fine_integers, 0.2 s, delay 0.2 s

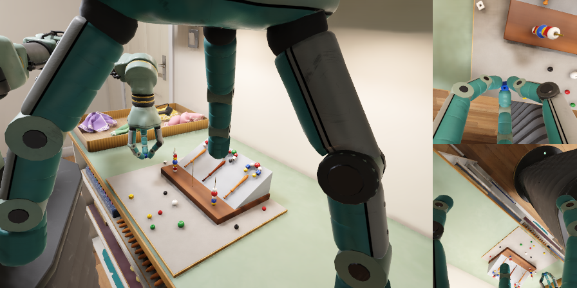R 329 -170 361, 0 0 -100, -57 82 0, 142, tips 0 -82 147, 71 41 147, -71 41 147. L 318 425 100, 0 0 -100, 89 -45 0, 9, tips 0 12 146, 11 -6 146, -12 -7 147. Base. Camera 299 -282 448, 29 87 -41, 95 -29 7
32947,-16993,36052,9452,-29942,-35,14210,0,-8181,14668,7074,4075,14674,-7075,4074,14674,31764,42467,10034,-26785,-16414,37,941,0,1191,14643,1108,-637,14632,-1165,-666,14656,0,0,0

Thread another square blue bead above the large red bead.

33000,-17010,36031,9450,-29942,-61,14210,0,-8180,14669,7073,4070,14675,-7073,4070,14675,37461,35741,13900,-26875,-16251,67,0,0,897,14504,693,-385,14400,-838,-447,14430,17,-1,-1
